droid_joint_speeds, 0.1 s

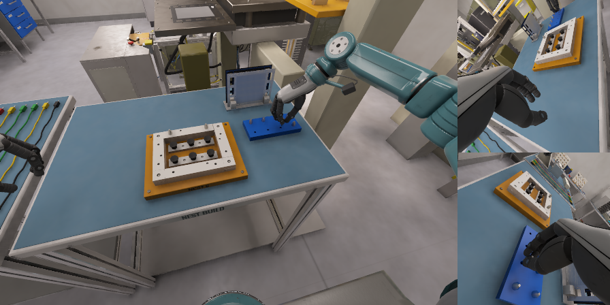R joints 86 49 -73 66 114 -77 -69, 573 -299 57, 0 2 -100, 17 98 2, 3, tips 16 36 124, 24 52 125, 7 56 126. L joints 119 85 -103 118 103 -56 -14, 450 320 136, 3 -3 -100, -70 71 -4, 29, tips 15 -25 124, 23 -69 125, 6 -69 126. Torso joints 255. Base. Head -14 50. Camera 164 -19 445, 63 -16 -77, -24 -97 0

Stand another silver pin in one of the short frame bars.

[0.11, -0.03, -0.10, 0.13, 0.07, 0.06, 0.13, 1.00, 0.000, 0.000, 0.000, 0.000, 0.000, 0.000, 0.000, 0.000, 0.000, 0.00, 0.00, 0.00, 0.00, 0.00, 0.00, -0.01, 0.69, 0.000, 0.000, 0.000, 0.000, 0.000, 0.000, 0.000, 0.000, 0.000, 0.001, 0.000, 0.000, 0.00, 0.00, 0.00]
